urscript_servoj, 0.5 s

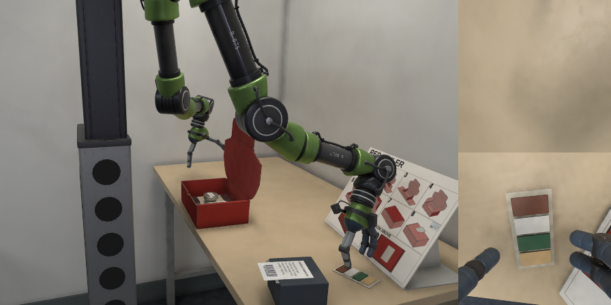R joints 7 16 57 -17 -104 -26, 482 -300 55, 7 0 -100, 94 34 7, 67, tips 0 -43 143, 12 42 144, -12 42 143. L joints 55 8 79 -13 -102 -58, 344 554 118, 36 -9 -93, -93 -2 -36, 126, tips 0 90 136, 12 -89 137, -12 -89 137. Torso joints 830. Base. Camera -163 -1041 553, 35 91 -24, 94 -35 2
servoj([0.1223, 0.2762, 0.9919, -0.3009, -1.8237, -0.4541]) # right
rq_move(119) # right
set_thumb([0.000, -0.043, 0.143]) # right
set_index([0.012, 0.042, 0.144]) # right
set_middle([-0.012, 0.042, 0.143]) # right
servoj([0.9579, 0.1457, 1.3777, -0.2274, -1.7768, -1.0042]) # left
rq_move(0) # left
set_thumb([0.000, 0.090, 0.136]) # left
set_index([0.012, -0.089, 0.137]) # left
set_middle([-0.012, -0.089, 0.137]) # left
set_torso([0.830])
set_base([0.000, 0.000, 0.0000])

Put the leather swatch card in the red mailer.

servoj([0.1156, 0.4473, 0.5921, -0.2962, -1.6755, -0.3983]) # right
set_middle([-0.012, 0.041, 0.143]) # right
servoj([0.9598, 0.1442, 1.3802, -0.2271, -1.7770, -1.0064]) # left
set_index([0.012, -0.088, 0.138]) # left
set_middle([-0.012, -0.089, 0.138]) # left
